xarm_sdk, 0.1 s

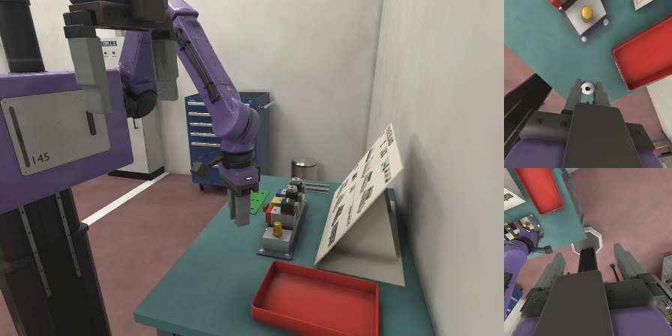R 478 -105 424, 0 0 -100, 0 -100 0, 94. L 469 134 136, 0 0 -100, 82 -57 0, 25. Base. Camera 773 -366 468, -44 82 -35, 88 47 -2
right.set_servo_cartesian([478.0, -105.2, 424.4, 180.0, 0.0, -0.1])
right.set_gripper_position(850)
left.set_servo_cartesian([469.4, 134.5, 136.2, -180.0, -0.2, 55.5])
left.set_gripper_position(225)
base.move(0.0, 0.0, 0.0)

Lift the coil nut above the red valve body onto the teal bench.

right.set_servo_cartesian([478.2, -105.2, 424.4, 180.0, -0.1, -0.1])
left.set_servo_cartesian([461.3, 104.2, 116.1, -180.0, -0.2, 32.5])
left.set_gripper_position(172)
base.move(0.2, 0.0, 0.0)
